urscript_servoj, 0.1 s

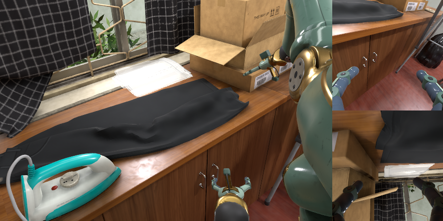R joints 12 117 -105 87 100 42 -49, 74 -659 931, 54 -54 -65, 71 71 0, 57, tips 0 -34 96, 0 34 97. L joints 37 10 -94 103 -147 23 -81, 167 -223 832, -8 -92 -38, -99 2 15, 66, tips 0 39 96, 0 -38 97. Torso joints 383. Camera 233 253 1357, 15 -82 -55, -99 -14 -6
servoj([0.2175, 2.0472, -1.8402, 1.5258, 1.7452, 0.7379, -0.8516]) # right
rq_move(79) # right
set_thumb([0.000, -0.034, 0.096]) # right
set_index([0.000, 0.034, 0.097]) # right
servoj([0.6468, 0.1755, -1.6328, 1.7955, -2.5708, 0.3963, -1.4154]) # left
rq_move(52) # left
set_thumb([0.000, 0.039, 0.096]) # left
set_index([0.000, -0.038, 0.097]) # left
set_torso([0.383])

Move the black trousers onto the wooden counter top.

halt
